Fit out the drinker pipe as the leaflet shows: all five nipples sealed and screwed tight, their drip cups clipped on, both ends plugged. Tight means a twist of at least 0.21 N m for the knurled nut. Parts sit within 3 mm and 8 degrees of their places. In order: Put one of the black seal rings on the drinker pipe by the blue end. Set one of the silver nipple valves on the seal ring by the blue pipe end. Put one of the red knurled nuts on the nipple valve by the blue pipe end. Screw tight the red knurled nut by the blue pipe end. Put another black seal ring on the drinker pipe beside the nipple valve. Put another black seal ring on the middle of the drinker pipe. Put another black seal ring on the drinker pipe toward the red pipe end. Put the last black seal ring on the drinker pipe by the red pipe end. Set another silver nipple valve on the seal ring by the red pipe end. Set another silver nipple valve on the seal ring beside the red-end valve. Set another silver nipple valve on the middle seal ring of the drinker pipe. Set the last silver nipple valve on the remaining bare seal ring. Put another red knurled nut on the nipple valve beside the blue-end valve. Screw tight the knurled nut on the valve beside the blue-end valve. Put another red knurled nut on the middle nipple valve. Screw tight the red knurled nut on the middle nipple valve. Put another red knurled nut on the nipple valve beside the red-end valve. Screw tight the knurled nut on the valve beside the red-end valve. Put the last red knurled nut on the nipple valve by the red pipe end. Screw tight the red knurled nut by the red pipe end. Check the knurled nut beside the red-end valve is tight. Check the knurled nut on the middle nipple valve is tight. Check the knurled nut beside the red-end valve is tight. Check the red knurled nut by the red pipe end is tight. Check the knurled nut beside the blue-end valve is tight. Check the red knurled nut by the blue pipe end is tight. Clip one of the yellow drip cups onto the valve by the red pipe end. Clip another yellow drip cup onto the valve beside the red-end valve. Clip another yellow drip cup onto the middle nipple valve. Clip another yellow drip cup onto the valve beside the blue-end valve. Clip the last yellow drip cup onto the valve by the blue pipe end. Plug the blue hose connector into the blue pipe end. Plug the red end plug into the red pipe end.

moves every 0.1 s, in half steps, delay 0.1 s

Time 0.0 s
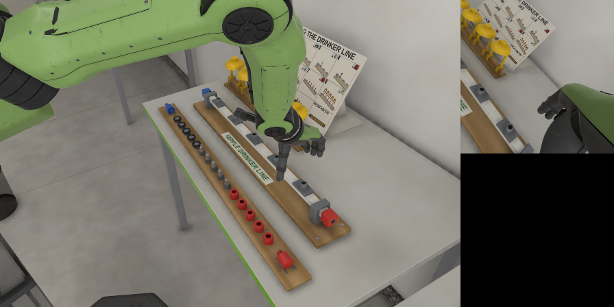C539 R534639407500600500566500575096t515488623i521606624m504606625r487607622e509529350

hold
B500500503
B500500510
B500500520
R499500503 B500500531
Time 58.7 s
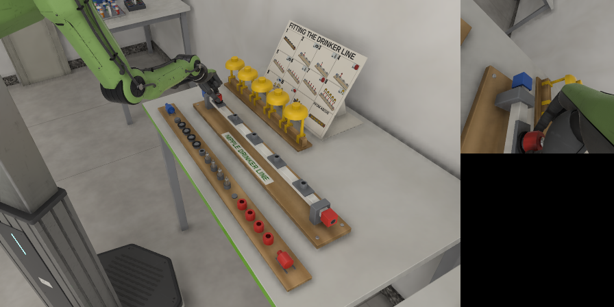C539 R481672540545590500500500600012t515528624i515566625m507544571r490540563e431609453

R503498501502524520500t503514497m500500497r500500497
R504500501502526520500
R504500501504526520500t504514496m500500497r500501497
R504500501503526518500
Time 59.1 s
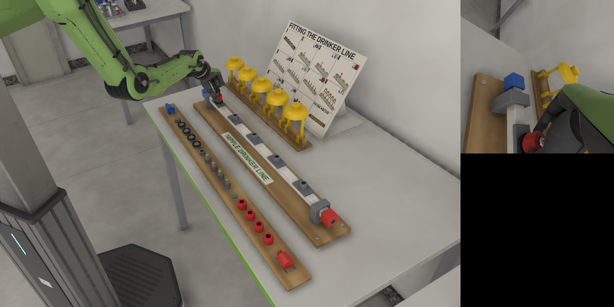C539 R481672540530595494518500598011t514528624i516565625m507544567r490540559e433608455

R504500501505526517500m500500497r500501498
R504500501505526517500
R504500499507528517500m500501498r500501499
R504500499507528517500
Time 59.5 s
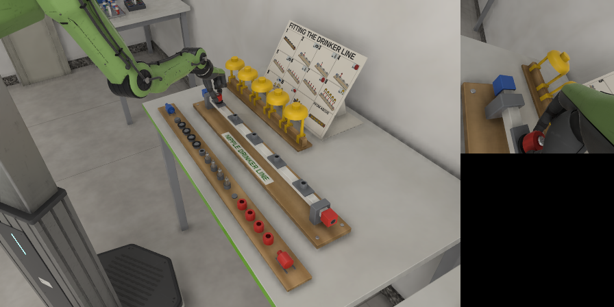C539 R481672540517598493535500594011t514529624i516565625m507544564r490541557e435607456

R504500499507528517500
R504500499509526516500
R504500499510526514500
R504500499511526515500
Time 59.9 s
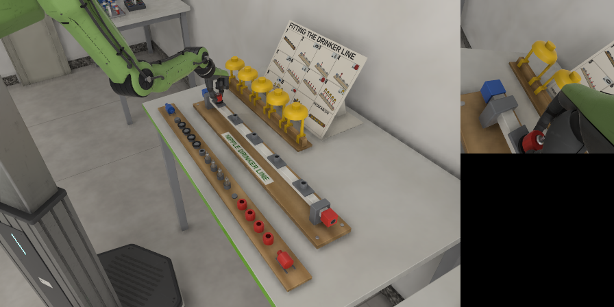C539 R481672540504600497553500585012t514529624i516565625m507545563r490542556e436606456

R502500499511526515500
R502500499511526515500
R502500499513526515500
R502500499514526512500
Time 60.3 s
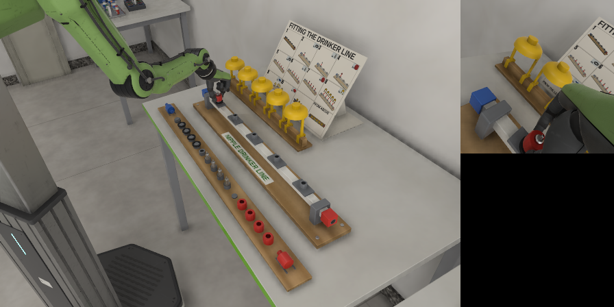C539 R481672540494600505568501573011t514529624i515565625m507545563r490542556e436607455

R502500499516526512500t505513496r500501499
R502500499516526512500
R501500497517524514500
R501502497519524513500
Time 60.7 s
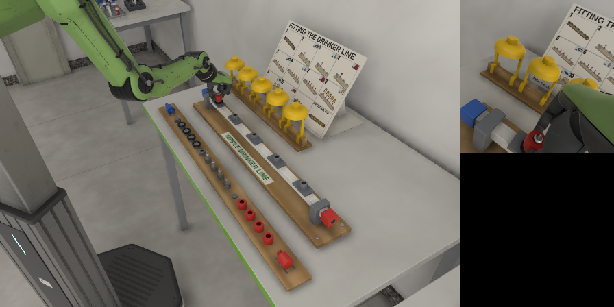C539 R481672540486597518580500560011t515529624i515565625m507545563r490543556e436607452

R501502497520522511500
R499500498520522511500
R499500498520520511500
R501500497518516509500
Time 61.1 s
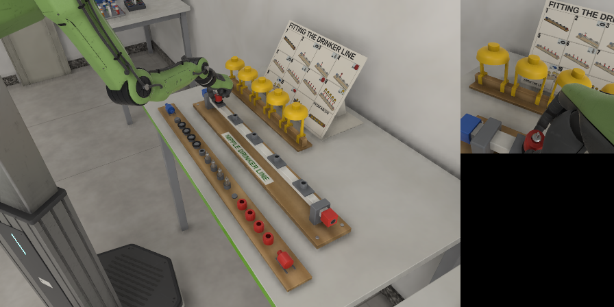C539 R481672540482593533589500546011t515529624i515565625m507545563r490543555e435608449

R502500499514510504500
R501500502507504502500
hold
hold
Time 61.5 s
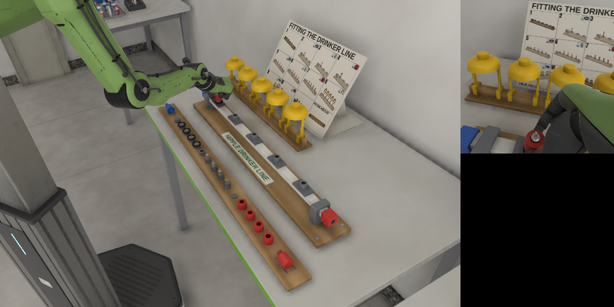C539 R481672540482588543592500539011t515529624i515565625m507545563r490543555e435609446

Rt502507499i501494499
Rt500501500i500501500
Rt500499500i500502500
Rt500498500i500503500
R500500500t501497500i500503500
hold
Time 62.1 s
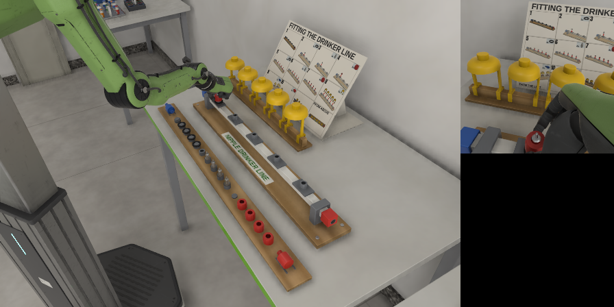C539 R481672540482588544592500539015t515526624i515567625m507545563r490543555e435609447

Rm500500501r500500501
Rt500499500i500501500m500499505r500498505
R500500500495496497500i500501500m500498507r500499505
R499500503486488494500m499499507r500499505
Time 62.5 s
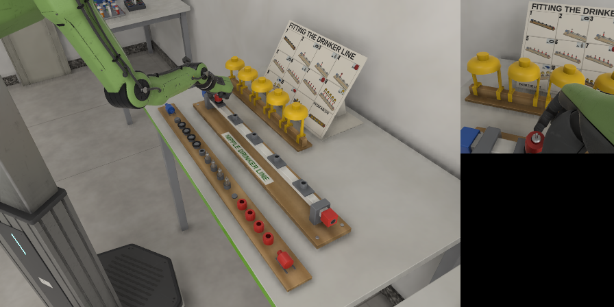C539 R481672540482588543592500539018t516524624i515569625m507545565r490543557e435609446

R500498506478482490500i500501500m499500506r500499505
R497498505477478488500m500500502r500499505
R497498505477476486500m500500502
R497498505479474486500t499499500m500500502r500499502
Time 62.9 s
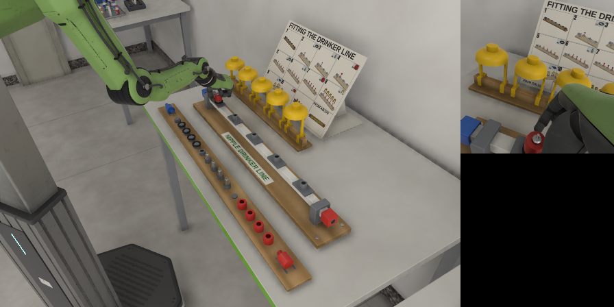C539 R481672540483594530587500549019t516524624i515571625m506543572r490541564e436608450

R499498504479472486500
R497500503481472485500
R497498503483472484500
R497500503483470484500
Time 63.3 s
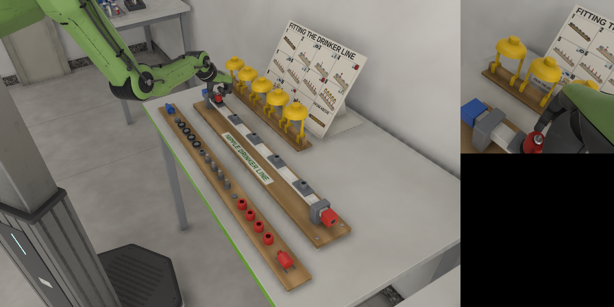C539 R481672540489598513576500565019t515523624i515571625m506543574r490540566e436607454

R497498505485470484500
R497498503486470483500
R496500501488470483500
R496500501488470483500
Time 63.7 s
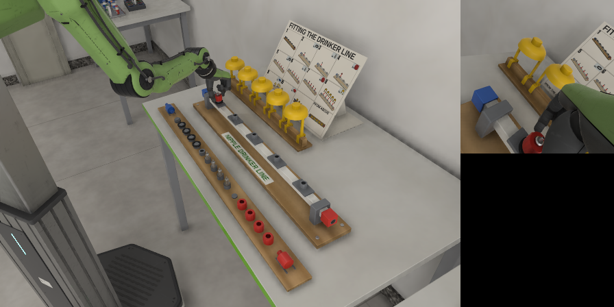C539 R481672540499600501561500580019t515523624i515571625m506543574r490540566e436606456

R494500502488470483500
R494500502490470482500
R494500500492470481500
R496500499492470481500
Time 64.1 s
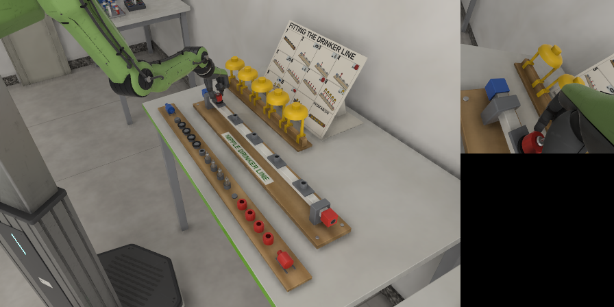C539 R481672540512599494542500591019t515523624i515571625m506543574r490540566e435607457

R496500499494470481500
R496500499495470478500
R495502497495472478500
R496500499497472478500
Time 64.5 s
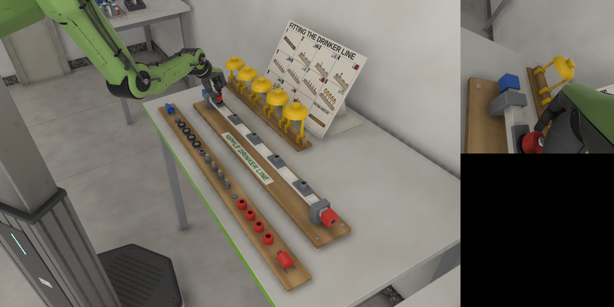C539 R481672540527596494522500598019t515523624i515571625m506543574r490540566e434607455

R496502499497472478500
R495502497499472475500
R496502499501474477500
R495502497502478479500
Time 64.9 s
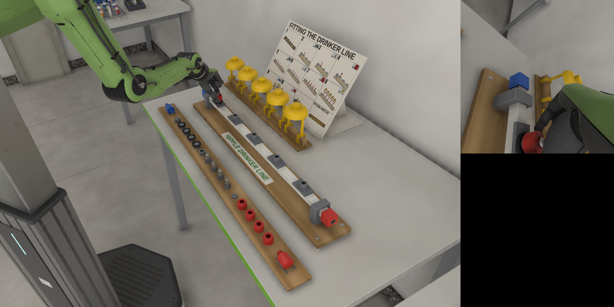C539 R481672540543590499502500600019t515523624i515571625m506543574r490540566e431608453

R497500499501484483500
hold
hold
hold
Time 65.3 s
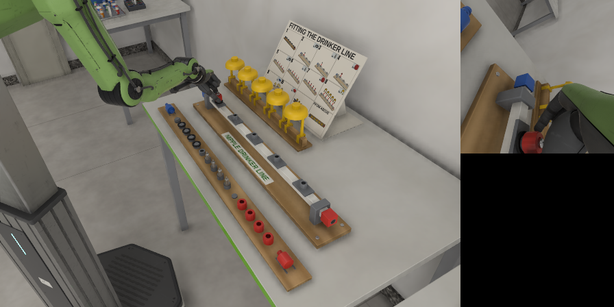C539 R481671540553584505490500599019t515523624i515571625m506543574r490540566e430609450

Rt500504500i499495500
hold
Rt500504500i500495500
Rt500504500i501494500
Rt500501500i500499500
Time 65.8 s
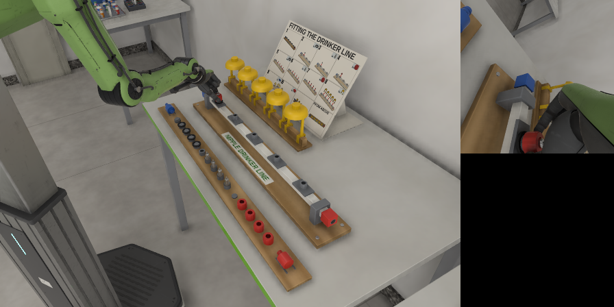C539 R481671540553584505490500600013t515527624i515567626m506543574r490540566e430609450

Rt501504499i501494498m500500499r500500499
Rt501509498i501489497m500500497r500500497
Rt501514496i502485495
R500500500499504504500i502486496m500500497r500500497
R500500500499510511500t501514496i502486496m500500497r500500497
R503500501499516517500m500500497r500500497
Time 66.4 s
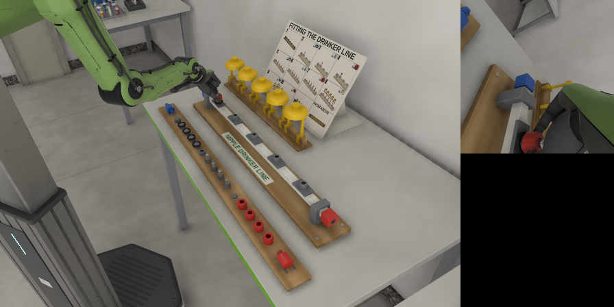C539 R481672540552586504492500600011t515528624i515565625m506543571r490540562e430609451

R503500501500520519500t502513497m500500497r500500497
R504500501500524521500m500500497r500501497
R504500501500524521500
R504500501500526521500m500500497r500501498
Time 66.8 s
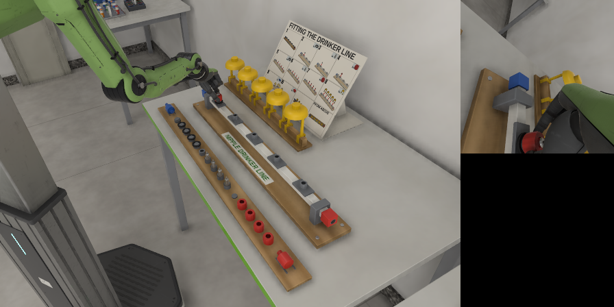C539 R481672540539592498507500600011t514528624i515565625m506544567r490541558e432608453

R504502501502526520500
R504502499504526520500
R502502499504526520500t503514496m500501498r500501499
R504502499504526520500
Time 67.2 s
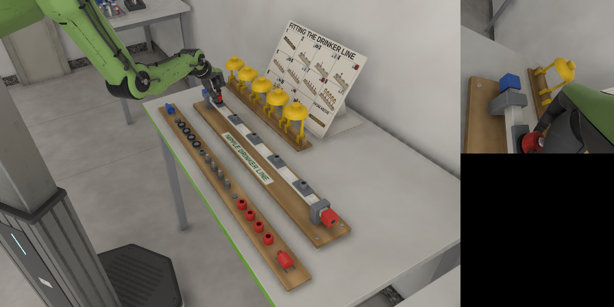C539 R481672540525597494524500597011t514528624i515565625m507544564r490541557e434607455

R504502499505526517500
R504500499507526517500r499501499
R502500499507528517500
R502502499507528517500
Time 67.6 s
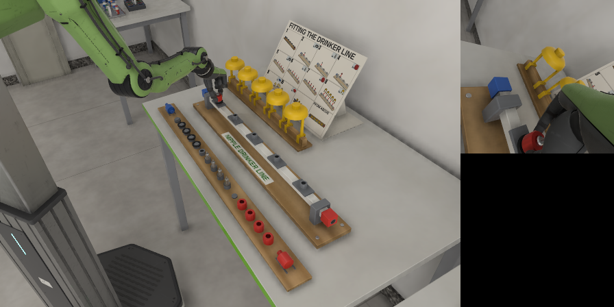C539 R481672540512599494542500591012t515528624i515565625m507545563r490543556e435607456

R502500499509526516500
R502500499509526516500
R502500499511526515500
R502500499511526515500
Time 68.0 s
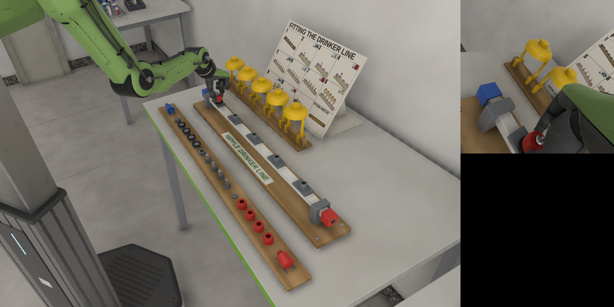C539 R481672540500600499559501581012t515528624i515565625m507545563r489543556e436607456

R501500497513526515500
R501500497513526515500
R501500497514526512500
R501500497514526512500
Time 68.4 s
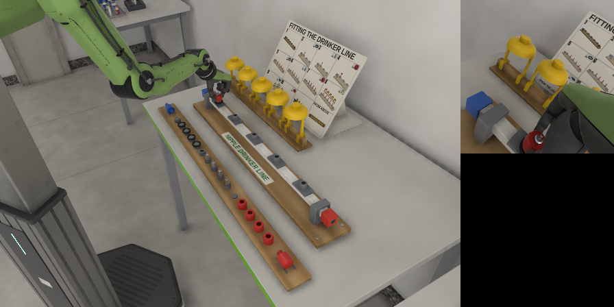C539 R481672540491599509573501569011t514528624i515565625m507545563r489543556e436607454

R501500497517526514500
R501500497517524514500
R501500497518524511500
R501502497520522511500
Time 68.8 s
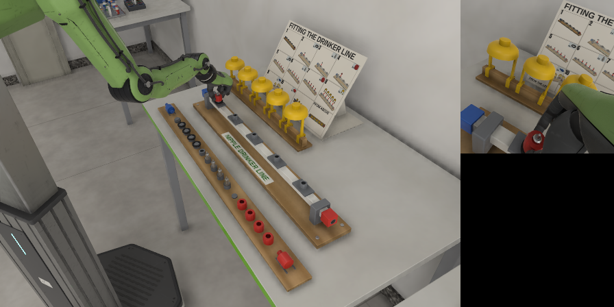C539 R481672540484596523584501555011t514528624i515565625m507545563r489543556e436608451

R501504496522522510500
R501504496520520511500
R501502497518516509500
R499502498513510507500
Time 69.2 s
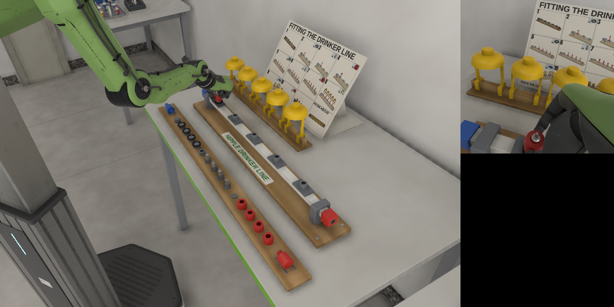C539 R481672540482590539591500542011t515528624i515565625m507545563r489543556e435609448

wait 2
Rt503510498i502490498
Rt501503499i500497499
Rt500499500i500501500
Rt500498500i500502500
Rt500497500i500503500
Rt500497500i500503500
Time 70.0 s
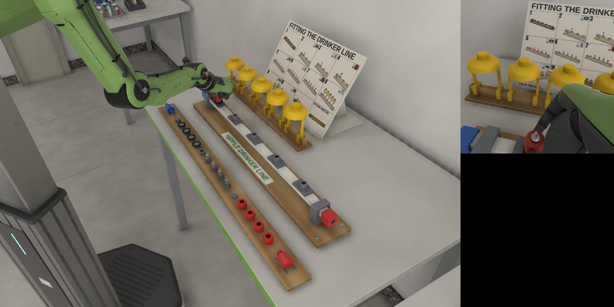C539 R481672540482588543592500539014t515527624i515567625m507545563r489543556e435609446

Rm500500501r500500501
Rm500499506r500499505
Ri500501500m500498507
R501500502491492497500m500499507r501499505
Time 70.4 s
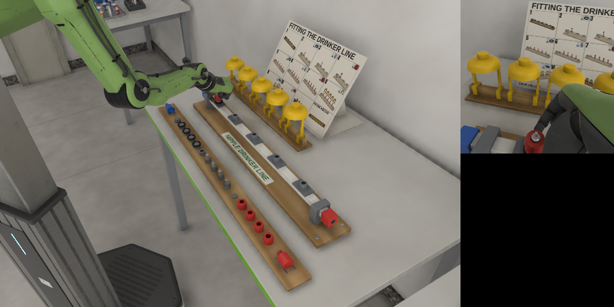C539 R481672540482588543592500539018t514524624i515570625m507544565r489543557e435609446

R499498504482484491500t501499500m500500505r501499505
R498496507477478488500m500501504r500499505
R497498505476476489500m500500502r500499503
R497498505477474486500m500501502r500499502
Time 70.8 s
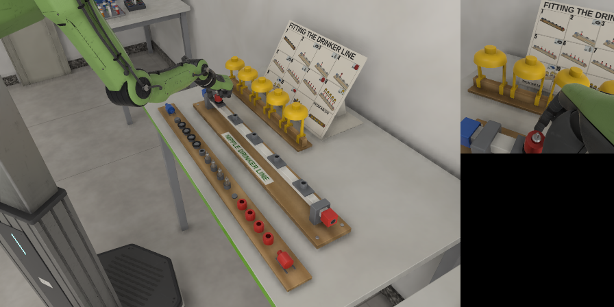C539 R481672540483593532588500547019t515523624i515571625m507543573r490541564e435608449

R499498504479474486500
R499498503481472485500
R497498505483472484500
R497500503483472484500
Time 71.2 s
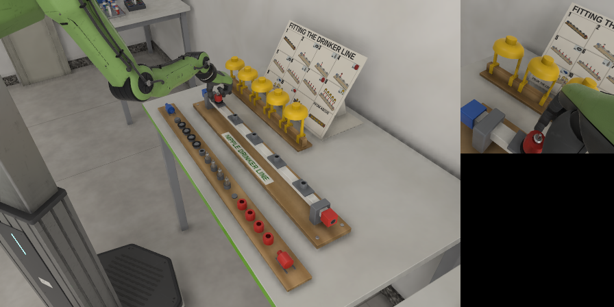C539 R481672540488598515578500563019t515523624i515571625m507544574r490540566e436607453

R497500503485470484500
R497498505486470483500
R497500503486470483500
R496500501486470483500
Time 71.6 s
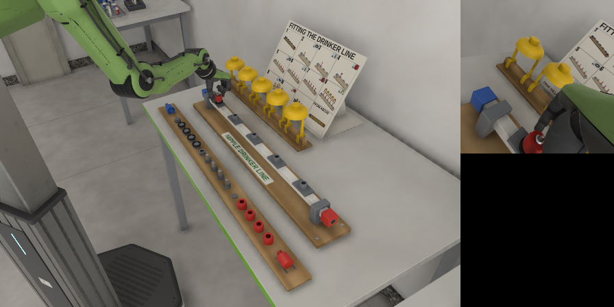C539 R481672540497600502563500578019t515523624i515571625m507544574r490540566e436607456

R496502499488470483500
R494500502490470482500
R494500502492470481500
R494500502492470481500
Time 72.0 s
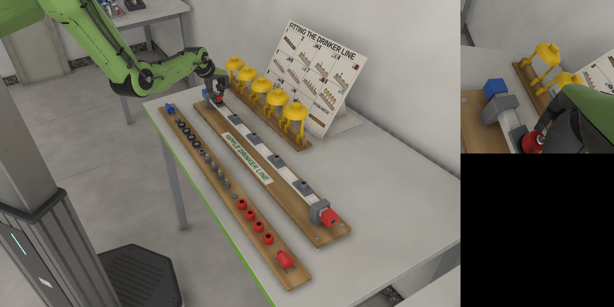C539 R481672540510599495544500590019t515523624i515571625m507544574r490540566e435607456

R496500499492470481500
R496500499494470479500
R496502499495470478500
R496502499497472478500
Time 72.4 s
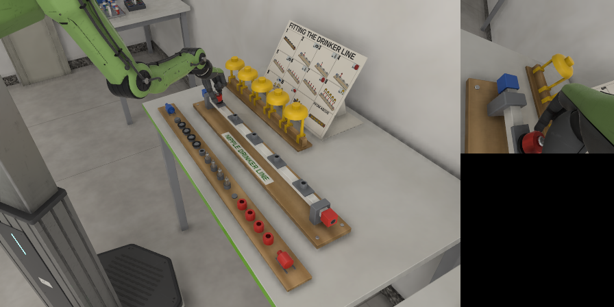C539 R481672540525597493524501597019t515523624i515571625m507544574r490540566e434607456

R496500499497472478500
R495502497497472478500
R495504497499474475500
R495504497501476477500
